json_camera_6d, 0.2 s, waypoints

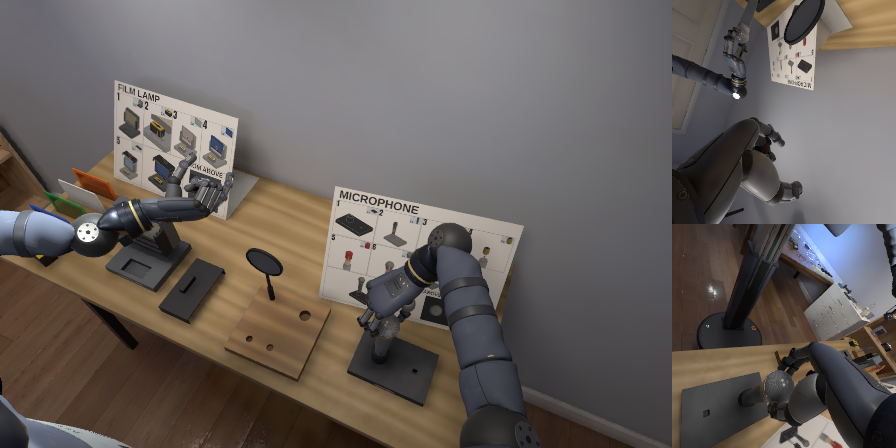R 101 196 838, 0 62 79, -93 29 -23, 44, tips 15 16 125, 24 75 125, 6 75 125, -10 40 64, -21 39 57. L -233 -101 785, 39 -87 30, -89 -44 -12, 39, tips 16 -10 124, 15 -84 125, 6 -43 74, -10 -40 66, -22 -40 59. Camera 1776, 1 -62 -78
{"right": {"position": [0.101, 0.196, 0.838], "rotation": [0.373, 0.730, -0.573, -0.928, 0.292, -0.232], "gripper": 0.044, "thumb": [0.015, 0.016, 0.125], "index": [0.024, 0.075, 0.125], "middle": [0.006, 0.075, 0.125], "ring": [-0.010, 0.040, 0.064], "little": [-0.021, 0.039, 0.057]}, "left": {"position": [-0.233, -0.101, 0.785], "rotation": [-0.241, 0.219, 0.946, -0.887, -0.444, -0.123], "gripper": 0.039, "thumb": [0.016, -0.010, 0.124], "index": [0.015, -0.084, 0.125], "middle": [0.006, -0.043, 0.074], "ring": [-0.010, -0.040, 0.066], "little": [-0.022, -0.040, 0.059]}}

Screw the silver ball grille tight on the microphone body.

{"right": {"position": [0.101, 0.196, 0.838], "rotation": [0.241, 0.763, -0.600, -0.971, 0.188, -0.150], "gripper": 0.029, "thumb": [0.017, 0.040, 0.119], "index": [0.023, 0.062, 0.122], "middle": [0.006, 0.062, 0.121], "ring": [-0.010, 0.040, 0.061], "little": [-0.020, 0.039, 0.055]}, "left": {"position": [-0.234, -0.101, 0.784], "rotation": [-0.241, 0.219, 0.946, -0.887, -0.444, -0.123], "gripper": 0.039, "thumb": [0.016, -0.010, 0.124], "index": [0.015, -0.084, 0.125], "middle": [0.006, -0.043, 0.074], "ring": [-0.010, -0.040, 0.066], "little": [-0.022, -0.040, 0.060]}}
